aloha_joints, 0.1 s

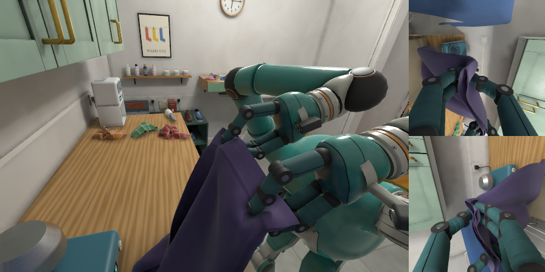R joints 166 31 -77 91 72 -116 -83, 474 40 1283, 88 -29 -38, -36 11 -93, 0, tips 0 -11 146, 12 4 147, -12 3 146. L joints 141 88 -59 123 -100 75 58, 514 154 1262, 88 -29 -38, 36 -12 92, 0, tips 0 -6 141, 12 -22 146, -12 -21 145. Torso joints 372. Base. Camera 649 270 1433, -42 -79 -44, -89 45 3
[2.467, 1.531, -1.034, 2.147, -1.749, 1.302, 1.014, 0.00, 0.000, -0.006, 0.141, 0.012, -0.022, 0.146, -0.012, -0.021, 0.145, 2.890, 0.548, -1.348, 1.585, 1.252, -2.021, -1.443, 0.00, 0.000, -0.011, 0.146, 0.012, 0.004, 0.147, -0.012, 0.003, 0.146, 0.372, 0.000, 0.000, 0.000]

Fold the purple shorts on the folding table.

[2.485, 1.545, -1.025, 2.171, -1.708, 1.340, 1.026, 0.00, 0.000, -0.024, 0.128, 0.012, -0.003, 0.139, -0.012, -0.004, 0.139, 2.921, 0.549, -1.358, 1.601, 1.319, -2.012, -1.411, 0.00, 0.000, 0.017, 0.129, 0.012, -0.019, 0.134, -0.012, -0.017, 0.134, 0.372, 0.000, 0.000, 0.000]
